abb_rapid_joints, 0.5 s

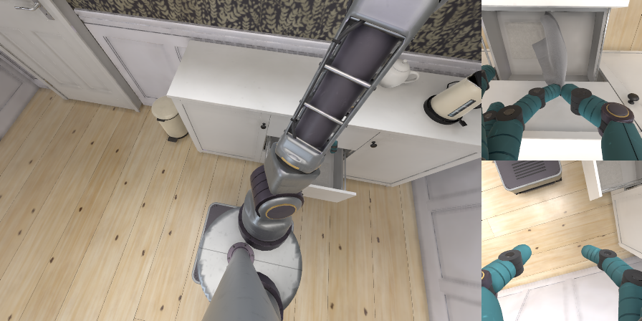R joints -33 48 -7 61 -5 87 -44, 687 142 1162, -17 5 -98, 27 96 1, 90, tips 0 -70 232, 37 164 207, 0 48 235, -37 164 207. L joints 17 9 -47 141 -32 10 -32, 214 584 861, 1 11 -99, -100 0 -1, 0, tips 0 13 232, 37 -124 232, 0 -14 236, -37 -124 232. Torso joints 62. Camera -36 60 1739, -8 36 -93, 98 19 0
T_ROB_R: MoveAbsJ [-32.8,48.5,-6.6,61.5,-5.3,86.6,-43.8], vmax, fine, tool0;
T_ROB_R: g_MoveTo 89.6;
T_ROB_R: Set_thumb [0.0,-69.7,231.9];
T_ROB_R: Set_index [36.8,163.8,206.6];
T_ROB_R: Set_middle [0.0,48.2,234.5];
T_ROB_R: Set_ring [-36.8,163.8,206.6];
T_ROB_L: MoveAbsJ [16.7,8.6,-47.0,141.4,-31.5,10.0,-31.9], vmax, fine, tool0;
T_ROB_L: g_MoveTo 0.0;
T_ROB_L: Set_thumb [0.0,13.1,232.3];
T_ROB_L: Set_index [36.8,-123.9,231.9];
T_ROB_L: Set_middle [0.0,-13.7,236.1];
T_ROB_L: Set_ring [-36.8,-124.0,231.9];
Set_torso [61.9];

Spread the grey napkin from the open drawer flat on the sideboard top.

T_ROB_R: MoveAbsJ [-30.2,53.1,-4.6,59.3,3.7,89.4,-35.6], vmax, fine, tool0;
T_ROB_R: g_MoveTo 67.0;
T_ROB_R: Set_thumb [0.0,-52.3,231.5];
T_ROB_R: Set_index [36.9,163.9,206.9];
T_ROB_R: Set_middle [0.0,43.2,234.0];
T_ROB_R: Set_ring [-36.9,163.9,206.9];
T_ROB_L: MoveAbsJ [18.1,-11.3,-36.5,137.7,-39.6,34.5,-25.2], vmax, fine, tool0;
T_ROB_L: g_MoveTo 0.2;
T_ROB_L: Set_thumb [0.0,0.1,226.9];
T_ROB_L: Set_index [36.9,-124.0,231.8];
T_ROB_L: Set_middle [0.0,7.5,227.0];
T_ROB_L: Set_ring [-36.9,-124.0,231.8];
Set_torso [62.8];
